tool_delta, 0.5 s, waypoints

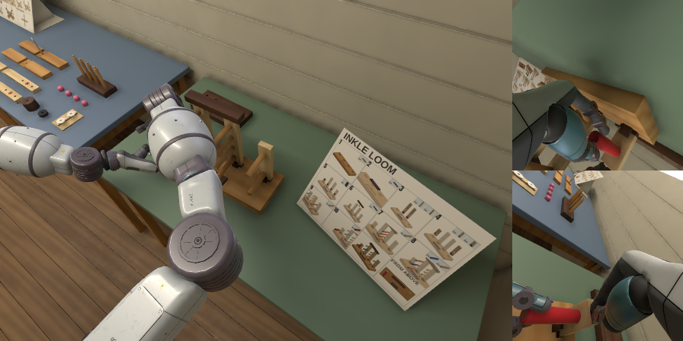R -292 710 754, 19 94 29, -47 -17 87, 0, tips 17 53 152, 25 63 155, 9 56 78. L -343 764 679, 51 -2 86, -74 -51 44, 0, tips 6 -42 154, 37 -69 155, 9 -55 86. Base. Camera 1637, -2 81 59, 100 3 0

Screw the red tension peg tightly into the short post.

R503498520501501500500t508525490i505473487m500500500 L503498504500500500515t513510500i488488500m500500499 B500500500
